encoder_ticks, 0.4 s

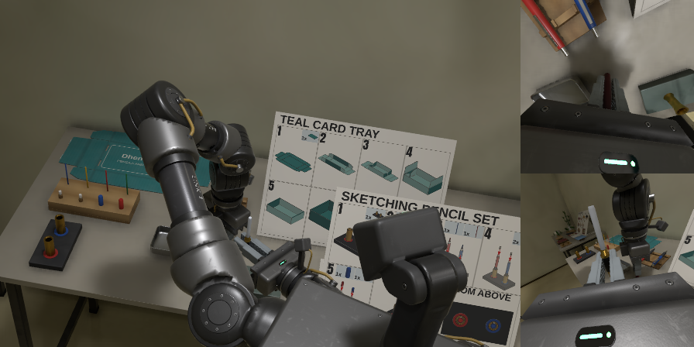R joints 50 -16 -89 92 12 -32 -135, 372 374 924, 31 95 0, 95 -31 -1, 10. L joints -56 133 22 103 -45 13 118, 482 469 778, 0 1 -100, -33 -94 -1, 13. Torso joints 606. Base. Camera -541 -9 1950, 71 28 -65, 43 -90 9
2617,1864,1040,3096,2187,1685,510,10,1407,3557,2301,3217,1531,2194,3389,13,606,0,0,2048

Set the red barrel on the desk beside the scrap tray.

2617,1863,1040,3096,2187,1685,511,6,1404,3557,2301,3215,1533,2195,3388,28,606,0,0,2048
